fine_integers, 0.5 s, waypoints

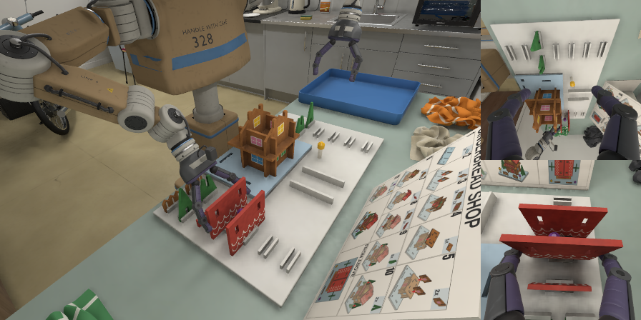R 432 -375 76, 67 0 -74, 0 -100 0, 122, tips 0 -71 147, 0 68 147. L 452 139 231, 0 -34 -94, 100 0 -1, 100, tips 0 59 146, 0 -58 146. Base. Camera 736 -660 528, -52 60 -61, 78 62 -7
43213,-37509,7569,29325,71,11268,12243,0,-7057,14737,0,6846,14739,45172,13914,23073,20285,20384,-3650,10021,0,5878,14645,0,-5803,14634,0,0,0

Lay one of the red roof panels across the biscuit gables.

43335,-37229,14041,29392,-502,10989,10740,0,-4426,15220,0,2598,15006,45186,13911,23070,20291,20396,-3644,10004,0,5897,14641,0,-5826,14671,-3,8,0
